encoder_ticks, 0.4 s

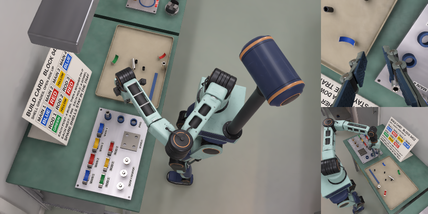R joints -75 81 -92 121 -103 -78 90, 439 55 116, 6 -17 -98, -69 70 -16, 35. Torso joints 431. Base. Camera 256 789 1641, 0 -43 -90, -97 -21 10
1200,2975,998,3426,877,1160,3068,35,431,0,0,2048

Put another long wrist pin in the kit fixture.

1218,2994,997,3466,878,1232,2834,35,431,0,0,2048
